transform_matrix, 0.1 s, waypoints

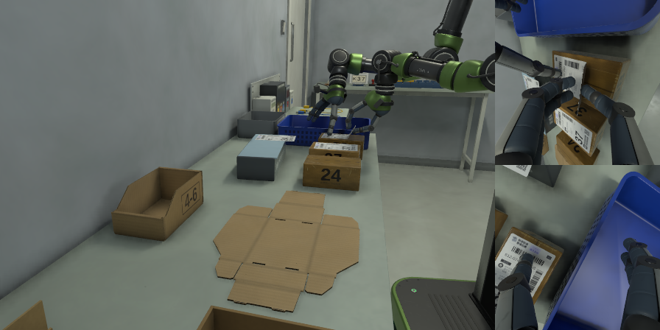R 548 -172 92, 38 1 -93, 39 -91 15, 126, tips 0 -77 145, 12 74 146, -12 74 146. L 444 -85 101, 63 -14 -77, -75 16 -64, 8, tips 0 13 146, 12 -12 147, -12 -13 146. Base. Camera 639 1218 374, 12 -94 -30, -99 -13 -1
right matrix: 0.839 0.393 0.377 0.548 0.420 -0.907 0.012 -0.172 0.347 0.149 -0.926 0.092; gripper: 0.126; thumb: 0.000 -0.077 0.145; index: 0.012 0.074 0.146; middle: -0.012 0.074 0.146
left matrix: -0.213 -0.750 0.626 0.444 -0.977 0.164 -0.136 -0.085 0.000 -0.641 -0.768 0.101; gripper: 0.008; thumb: 0.000 0.013 0.146; index: 0.012 -0.012 0.147; middle: -0.012 -0.013 0.146
base: 0.000 0.000 0.000

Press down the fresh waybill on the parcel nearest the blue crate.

right matrix: 0.844 0.384 0.374 0.547 0.413 -0.911 0.004 -0.172 0.342 0.151 -0.927 0.080; thumb: 0.000 -0.075 0.145
left matrix: -0.206 -0.744 0.635 0.444 -0.979 0.157 -0.133 -0.086 -0.001 -0.649 -0.761 0.109; gripper: 0.038; thumb: 0.000 0.033 0.145; index: 0.012 -0.023 0.147; middle: -0.012 -0.023 0.147
